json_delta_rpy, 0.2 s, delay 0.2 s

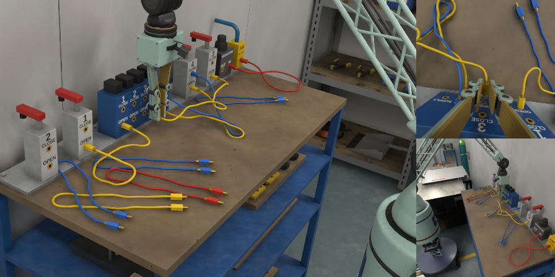R 836 -94 68, -1 0 -100, 0 100 0, 15. Base. Camera -28 1145 823, 42 -77 -48, -85 -52 9

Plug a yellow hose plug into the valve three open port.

{"arm": {"position": {"x": -0.1, "y": 0.1, "z": -0.1}, "rotation": {"roll": 0.2, "pitch": 0.0, "yaw": 0.2}, "grip": 0.00}}
